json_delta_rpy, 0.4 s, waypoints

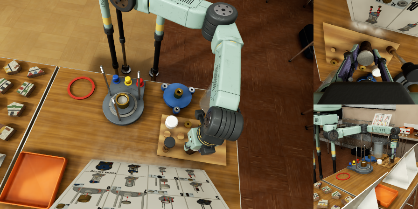R 737 303 841, 0 0 -100, 21 -98 0, 37. Base. Camera 883 134 1457, -43 4 -90, -8 99 8

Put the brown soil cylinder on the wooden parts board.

{"arm": {"position": {"x": 0.3, "y": 0.0, "z": -9.1}, "grip": 0.29}, "base": {"forward": -0.1, "left": 0.0, "turn_left": 0.0}}
